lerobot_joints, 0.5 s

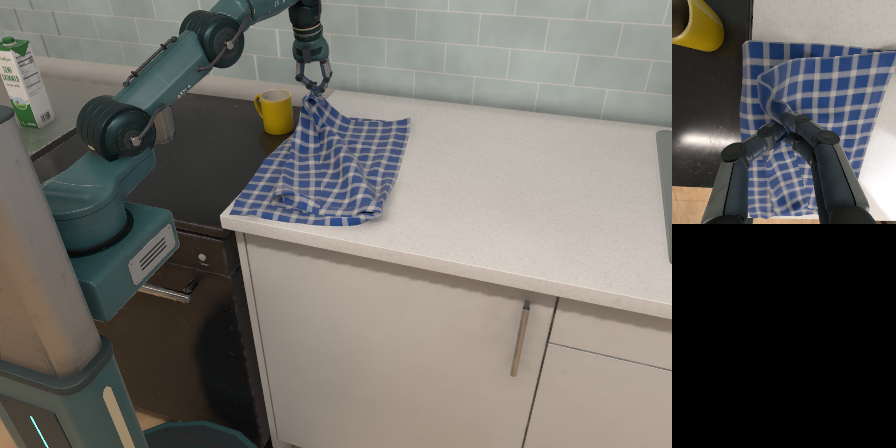R joints -7 29 58 30 1 84 56, 643 -159 174, 14 -4 -99, 19 -98 6, 0, tips 0 -6 120, 10 3 123, -10 0 122. Torso joints 693. Camera -503 -665 699, 75 31 -58, 36 -93 -4
{"j1.pos": -6.7, "j2.pos": 29.0, "j3.pos": 58.2, "j4.pos": 29.6, "j5.pos": 1.1, "j6.pos": 84.1, "j7.pos": 56.5, "grip.pos": 0, "thumb_x.pos": 0.0, "thumb_y.pos": -5.5, "thumb_z.pos": 120.2, "index_x.pos": 9.7, "index_y.pos": 2.6, "index_z.pos": 122.7, "middle_x.pos": -9.7, "middle_y.pos": -0.2, "middle_z.pos": 122.0, "t1.pos": 693.4}

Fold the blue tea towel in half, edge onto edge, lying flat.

{"j1.pos": -0.9, "j2.pos": 33.7, "j3.pos": 52.6, "j4.pos": 25.8, "j5.pos": 2.0, "j6.pos": 85.6, "j7.pos": 48.1, "grip.pos": 0, "thumb_x.pos": 0.0, "thumb_y.pos": 18.3, "thumb_z.pos": 103.8, "index_x.pos": 9.7, "index_y.pos": -19.0, "index_z.pos": 109.7, "middle_x.pos": -9.7, "middle_y.pos": -18.2, "middle_z.pos": 110.1, "t1.pos": 693.5}
